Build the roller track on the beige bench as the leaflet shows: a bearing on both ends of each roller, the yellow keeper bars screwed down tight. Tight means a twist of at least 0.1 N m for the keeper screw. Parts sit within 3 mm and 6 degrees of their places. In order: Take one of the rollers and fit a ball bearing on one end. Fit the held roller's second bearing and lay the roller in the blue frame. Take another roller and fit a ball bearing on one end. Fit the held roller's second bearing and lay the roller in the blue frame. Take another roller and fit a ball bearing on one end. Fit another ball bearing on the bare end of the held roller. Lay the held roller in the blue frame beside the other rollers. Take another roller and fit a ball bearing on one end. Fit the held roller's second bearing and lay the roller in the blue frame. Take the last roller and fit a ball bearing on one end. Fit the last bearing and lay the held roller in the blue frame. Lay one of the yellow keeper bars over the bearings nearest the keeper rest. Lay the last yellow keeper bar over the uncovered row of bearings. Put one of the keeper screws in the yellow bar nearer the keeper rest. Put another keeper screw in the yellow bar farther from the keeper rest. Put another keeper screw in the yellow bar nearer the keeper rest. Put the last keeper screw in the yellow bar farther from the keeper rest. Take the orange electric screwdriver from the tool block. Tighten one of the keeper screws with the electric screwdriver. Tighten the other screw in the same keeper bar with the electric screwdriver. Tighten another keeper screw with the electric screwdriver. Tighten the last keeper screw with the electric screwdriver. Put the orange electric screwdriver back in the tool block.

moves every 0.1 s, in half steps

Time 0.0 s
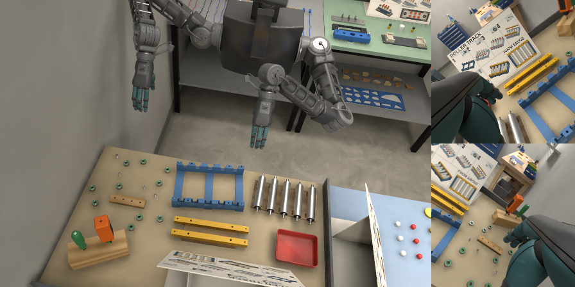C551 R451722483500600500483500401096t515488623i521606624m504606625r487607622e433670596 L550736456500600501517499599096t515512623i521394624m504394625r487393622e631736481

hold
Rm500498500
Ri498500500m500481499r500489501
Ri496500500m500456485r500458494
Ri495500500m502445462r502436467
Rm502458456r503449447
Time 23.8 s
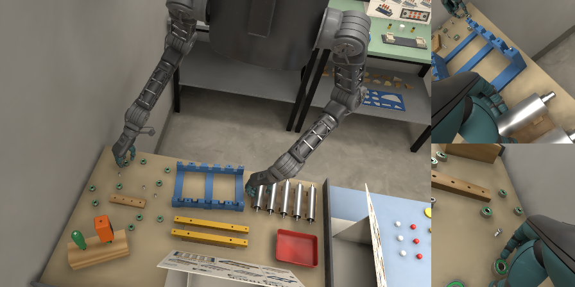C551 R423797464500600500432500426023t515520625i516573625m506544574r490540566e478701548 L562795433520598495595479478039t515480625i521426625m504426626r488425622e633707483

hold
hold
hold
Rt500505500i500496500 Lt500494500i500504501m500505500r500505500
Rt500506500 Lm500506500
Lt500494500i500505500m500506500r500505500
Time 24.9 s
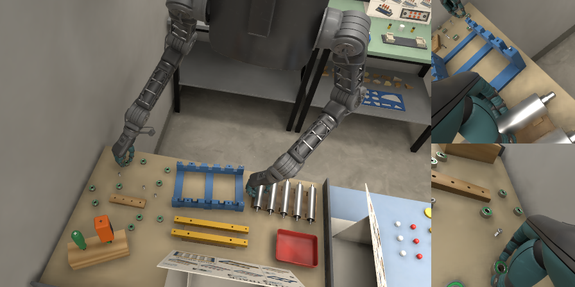C551 R423797464500600500432500426011t515530625i516567626m506544574r490540566e478701548 L562796433520598495595479478027t515475624i521433626m504432625r487432622e633707483

Rt500506498i500494498m500500499r500500499 L501500498t502475492i499512496m500507498
Rt501510497i501490497m500500497r500500497 Li499513496
R500498500t501511497i501489498 L500498500
R501484498m500500497r500500497 L500486500t502477493
R502464497m500500497r500500497 L500470497
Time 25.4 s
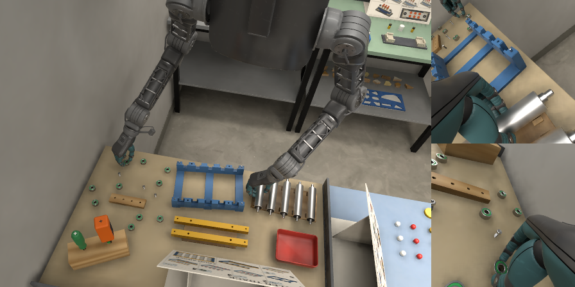C551 R423795464500600500432500426010t515530624i515566625m506544571r490540562e478701549 L562794433520598495595479478026t516474624i521433625m504432625r487433622e633707483

R521444488498504489500i501490497m500500497 L496448492501492498500
R546432477496508475500m500500497r500500497 L489430485501480498500
R574436460495512462500e491488516 L482426474501462498500
R595452450495516452500m500500497r500501497 L476432465502446497500e455508542
R606464446493518445500 L470444459504436495500e448512531
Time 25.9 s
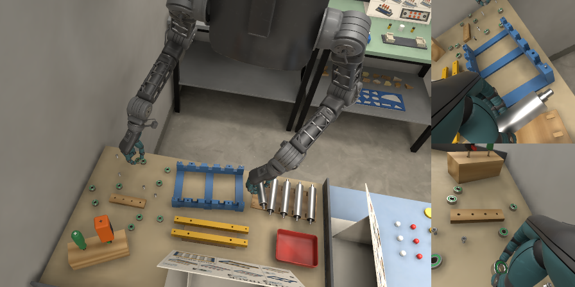C551 R440781455528596495428518433010t515530624i515566625m506544566r490541558e478698553 L558778427522597503597478506026t516474624i521433625m504432625r487433622e631706488

R607468444491518441500m500500497r500501498 L468452455502434494500e465512504
R607468444492518440500 L470460453501434496500e485512477
R607470444491518437500m500501498r500501499e492510484 L468462452501434496500e490514466
R608472447491520437500e491510486 L467464454501434496500e486514458
R606472449491520437500e492508484 L465464453501436496500e481516454
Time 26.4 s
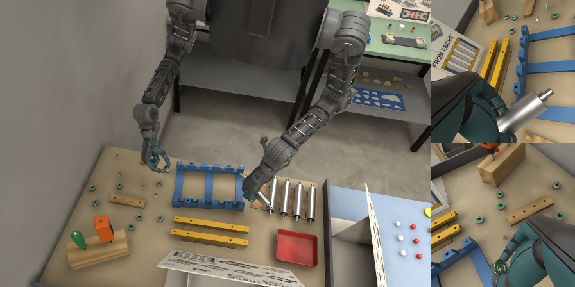C551 R469772441571568480436550442010t515530624i515566625m506545563r490542556e479701549 L550768416521596517577473558026t516474624i521433625m504432625r487433622e625710484

R610474447491520437500e498512482 L468464449502438497500e474516451
R610474447490518439500e498512482 L468464449501440498500t500477493r501504499e468516449
R610474447491518441500e504514481 L469468458501452498500e472514453
R612476448494518444500e501514478 L476474468501466498500e480510456
R612478448495516449500e498514476 L488486482501480498500e491504471
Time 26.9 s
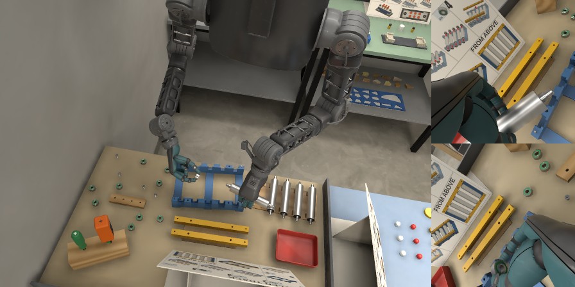C551 R498764427590523463459574446010t515530624i515566625m506545563r490542556e479704544 L542761406514596526547470583026t516474624i521433625m504432625r488433622e618713472

R605484450494514456500e501514471 L496494492
R588492460495510469500e502514474
R566498471497506483500e496510478
R533500485499502494500e494506488
hold
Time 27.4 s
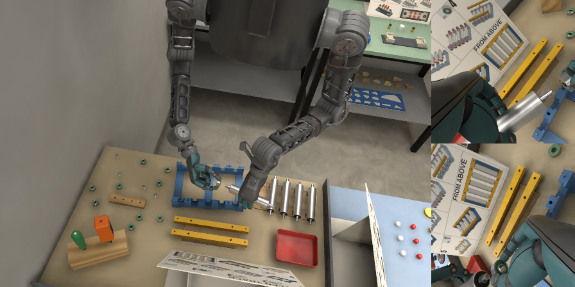C551 R515761419590504457471579446010t515530624i515566625m506545563r490542556e479707538 L542761406514596526545470584026t516474624i521433625m504432625r488433622e618713470

R502502501500500500500
R500500500
R500500500
R501496498t500510497r500501499
R505488496500502497500
R506484495
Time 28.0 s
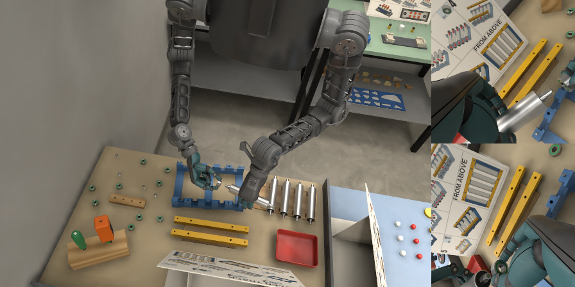C551 R516761418590504457471579446010t515530624i515566625m506545563r490543556e479707538 L542761406514596526545470584026t516474624i521433625m504432625r488433622e618714470

Lt499477493
hold
R500500500
hold
R501500498
R511500495e498502496
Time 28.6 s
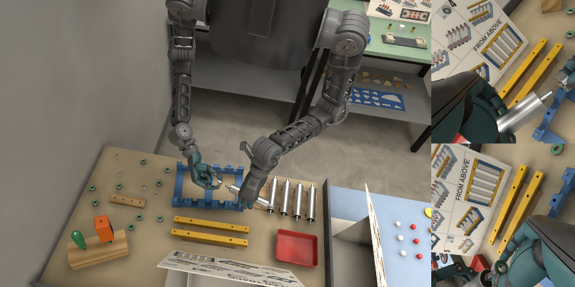C551 R516759418590503457471579446010t515530624i515566625m506545563r490543555e479707538 L542761406514595526545470584026t515474624i521433625m504432625r488433622e618714470

R521498491e496502492
R523498489e493504490
R517500490e491504491
R516502492e497504493
R515500493
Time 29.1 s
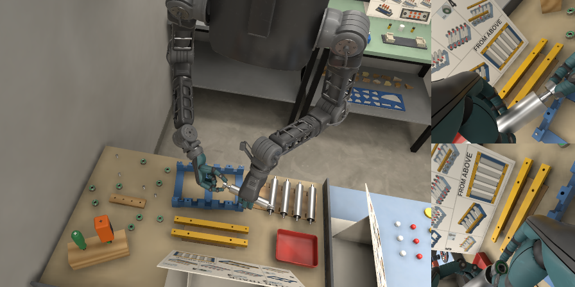C551 R521759416590503457471579446010t514530624i515566625m506545563r490543555e478708536 L542761406514596526545470584026t515474624i521433625m504432625r488433622e618714470

R511500495
R504500498
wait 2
Rt500508498i501492498
Rt500503499i500497499
Rt500499500i500501500
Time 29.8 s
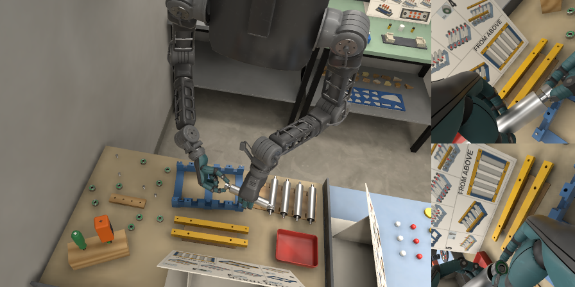C551 R522759415590503457471579446011t514530624i515567625m506545563r490543555e479708535 L542761406514595526545470584026t515474624i521433625m504432625r488433622e618714470

Rt500497500i500503500
Rt500495500i500505500
Rt500491500i500507500m500499504r500498504
Rt501493500i500503500m500500506r500499505
Rm500500506r500499505
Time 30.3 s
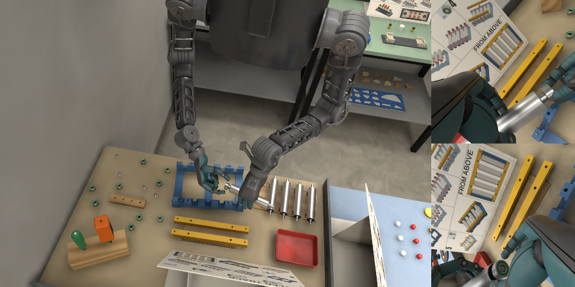C551 R522759415590503457471579446023t514521624i515573625m506544568r490542559e479708535 L542761406514595526545470584026t515474624i521433625m504432625r488433622e618714470

R499500502m500500506r500499506
R481500509m500499505
R460500518499500502500r500499504
R433504528502494518500m500500502
R415506535505488541500 L500498500500502500500
